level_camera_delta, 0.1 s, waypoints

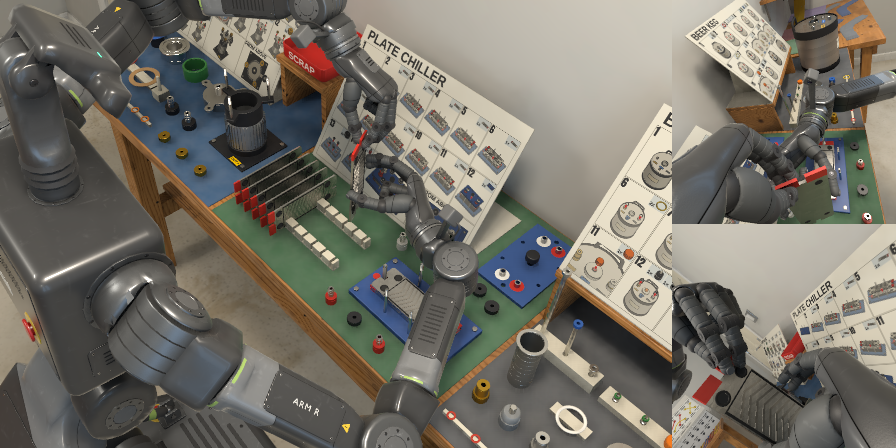R 48 872 879, -92 -2 40, 40 -6 91, 65, tips 15 8 124, 23 87 125, 7 88 125, -10 40 66, -21 39 59. L 45 793 894, -11 95 -29, -93 0 36, 0, tips 15 -39 124, 23 -54 125, 7 -54 125, -10 -43 56, -22 -41 51. Base. Camera 1103, 0 75 67, 100 0 0

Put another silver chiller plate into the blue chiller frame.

R497500501500500500502t500498500i500501500m500499500r500500500l500501499 L500499500500500500500t501487495i499506498m499506497r500501500l501500501 B500501500
